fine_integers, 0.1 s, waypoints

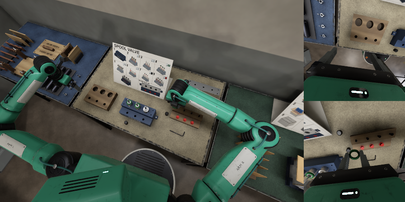R 536 -98 137, 0 0 -100, -10 -99 0, 33. L 435 520 231, 0 0 -100, -10 -100 0, 110. Base. Camera 209 -113 942, 36 18 -92, 31 -95 -7
53596,-9812,13717,31340,-1573,19,3324,43466,51966,23123,31348,-1557,9,11000,0,0,0

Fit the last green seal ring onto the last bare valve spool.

49528,-622,17717,31357,-1641,64,0,43452,51945,23141,31379,-1552,-56,11000,6,12,-1
